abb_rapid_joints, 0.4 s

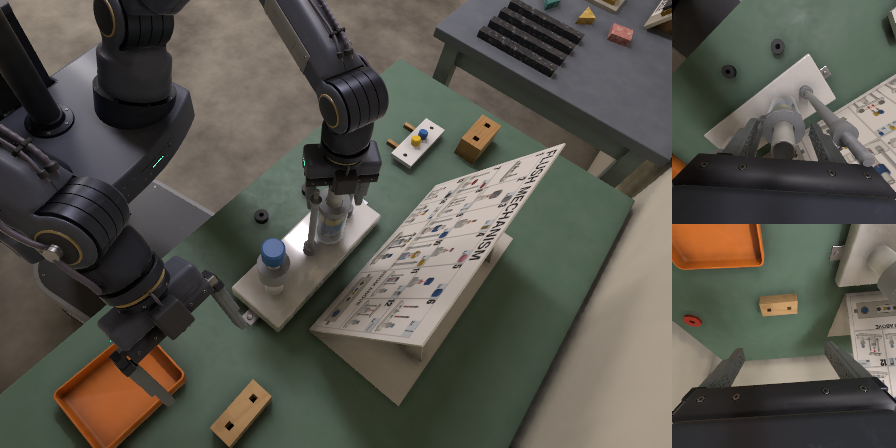R joints -31 20 -29 104 -34 29 34, 553 -228 183, 56 -8 -83, 15 99 0, 110. L joints -15 45 4 69 -23 73 -25, 563 97 139, 0 0 -100, 77 64 0, 71. Torso joints 405. Base. Camera 714 -297 758, -17 49 -86, 86 50 11
T_ROB_R: MoveAbsJ [-31.0,20.2,-29.0,103.9,-33.6,28.7,34.4], vmax, fine, tool0;
T_ROB_R: g_MoveTo 110.0;
T_ROB_L: MoveAbsJ [-14.6,44.9,4.1,69.3,-23.1,73.4,-24.7], vmax, fine, tool0;
T_ROB_L: g_MoveTo 71.1;
Set_torso [404.9];
Set_base [0.0,0.0,0.0];

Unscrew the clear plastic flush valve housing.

T_ROB_L: MoveAbsJ [-14.8,44.9,3.7,69.2,-22.8,73.4,-22.5], vmax, fine, tool0;
T_ROB_L: g_MoveTo 66.1;
